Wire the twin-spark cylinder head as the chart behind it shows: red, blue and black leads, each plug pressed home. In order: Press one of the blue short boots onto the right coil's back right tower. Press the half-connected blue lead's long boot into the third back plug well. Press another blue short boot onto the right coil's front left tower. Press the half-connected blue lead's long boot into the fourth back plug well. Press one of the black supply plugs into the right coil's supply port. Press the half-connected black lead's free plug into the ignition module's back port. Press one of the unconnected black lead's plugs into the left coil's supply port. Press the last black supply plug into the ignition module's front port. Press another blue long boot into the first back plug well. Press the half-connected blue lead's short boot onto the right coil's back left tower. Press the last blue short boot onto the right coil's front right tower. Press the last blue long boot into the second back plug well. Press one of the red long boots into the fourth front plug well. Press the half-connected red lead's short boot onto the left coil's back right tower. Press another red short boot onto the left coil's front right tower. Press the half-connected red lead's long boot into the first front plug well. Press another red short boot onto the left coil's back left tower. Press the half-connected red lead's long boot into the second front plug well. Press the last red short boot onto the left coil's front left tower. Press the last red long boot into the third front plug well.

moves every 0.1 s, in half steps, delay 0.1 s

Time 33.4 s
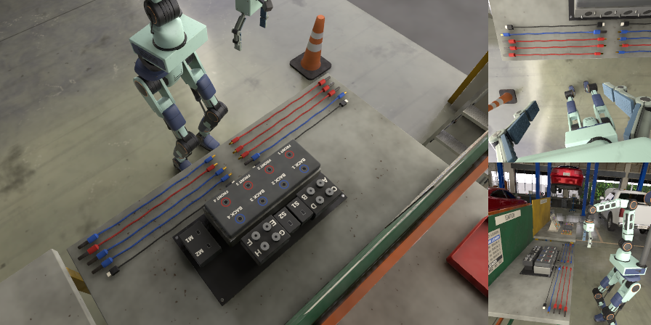C560 R502697490501600499442500418138e427612528

hold
B503498498
B511494494
B522488488
B533483482
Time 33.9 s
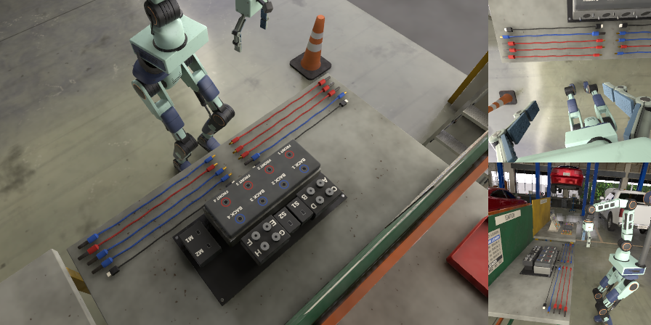C560 R502696488501600499442500419138e427612526

B541478477
B548473472
B553470469
B555469468
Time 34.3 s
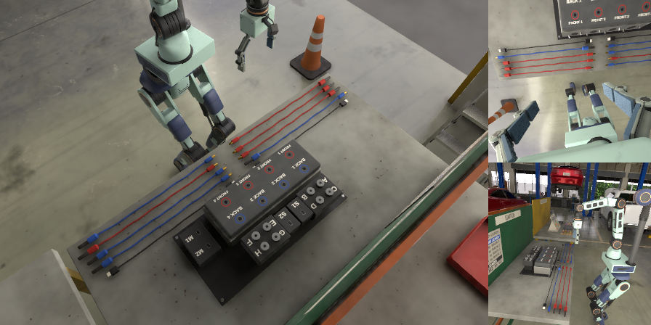C560 R507697464501600499436500423138e435612508

B555469469
B554469470
B550472471
B543476475
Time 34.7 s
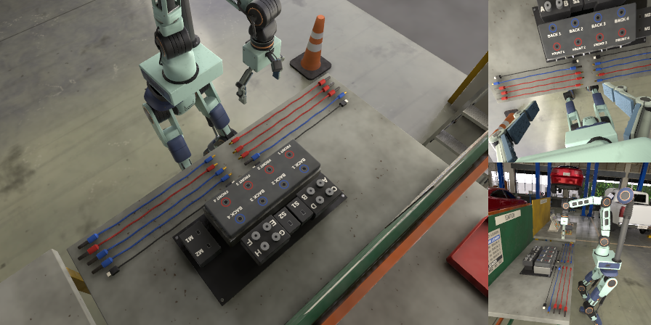C560 R510697425500600499428500430138e443612480

B536480479
B527485484
B516491491
hold
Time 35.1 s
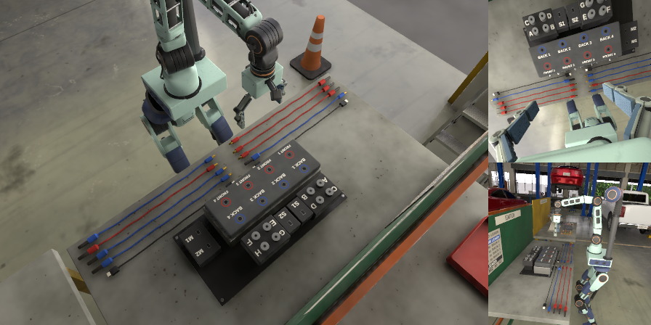C560 R510697404500600500424500435138e446612461

hold
hold
hold
hold
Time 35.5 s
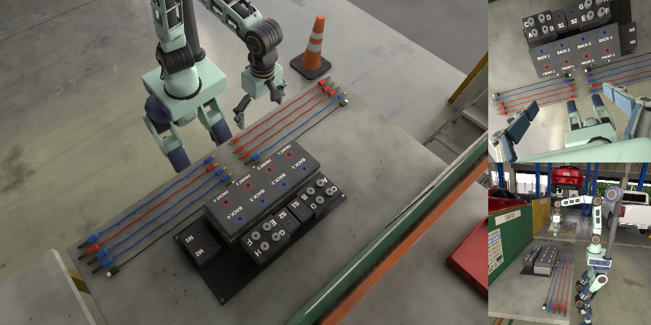C560 R510697404500600499424500435138e447612459

hold
R500500500500500500460
R497504499501504502460
R493508497504508502460
R489514497508514505500
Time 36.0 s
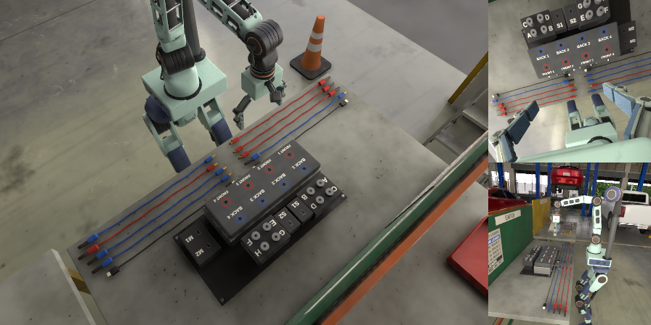C560 R510697404500600500423500436138e447612459

R486518497509518506500
R482524494511522510500
R480528494514526510460
R479530489514528508460
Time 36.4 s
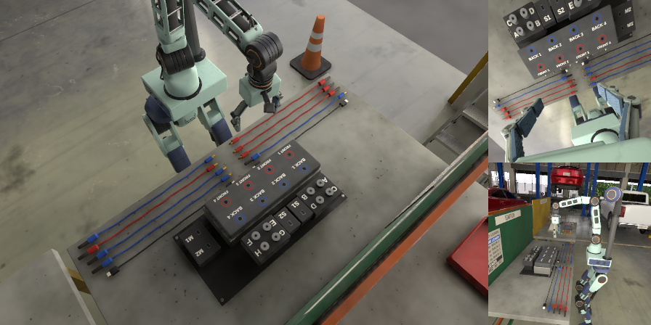C560 R507701404495600508414499448115e449613455

R478530490516528507460
R477530493516528507460
R479532492516528507460
R479530492518526506461
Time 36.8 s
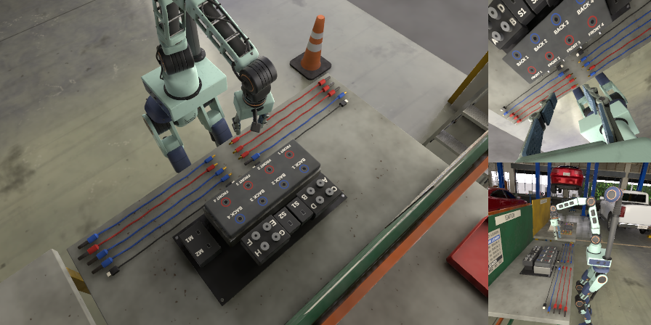C560 R503708402493598521405500468057e451615447

R478530490517526504500
R479532492518528503500
R478532495518528503500
R479530492517528501500
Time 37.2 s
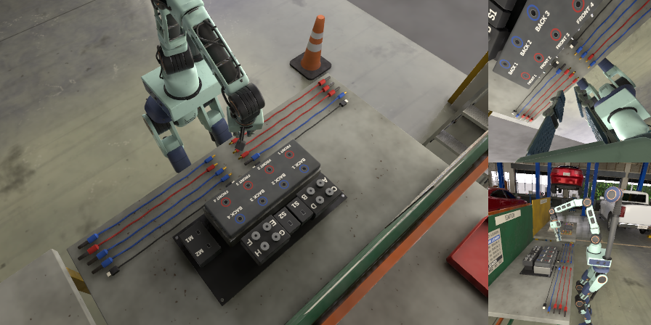C560 R499713401495594534401500485025e453617440

R479530492517526501500
R479534492519526500500
R480536494518528498500
R480536494518528498500
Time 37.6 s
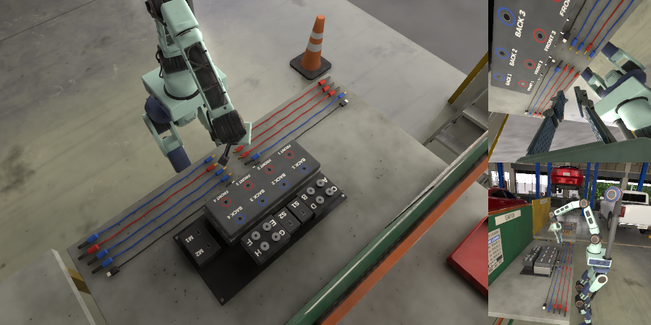C560 R495721399504587548400500509025e453621432

R480534494517526497500
R480536494517526497500
R479538492516528495500
R478538495517528494500
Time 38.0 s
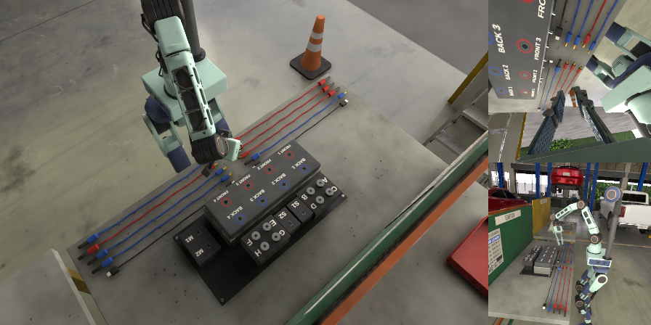C560 R491728397517580557404500529025e451624424

R478538495517526494500
R478540495516526492500
R481542496515526490500
R479546497515528490500
